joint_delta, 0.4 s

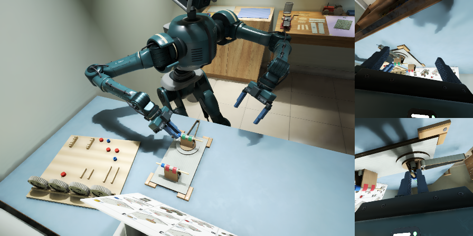R joints 105 120 -115 134 89 -43 -18, 340 -371 70, 62 34 -71, -48 88 0, 14. L joints 86 11 -81 75 105 -69 -39, 485 -107 127, -10 -56 -82, 98 -18 0, 110. Torso joints 329. Base. Camera 825 -676 712, -61 40 -69, 61 79 -9

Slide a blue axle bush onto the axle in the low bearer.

R501500496499502506496514
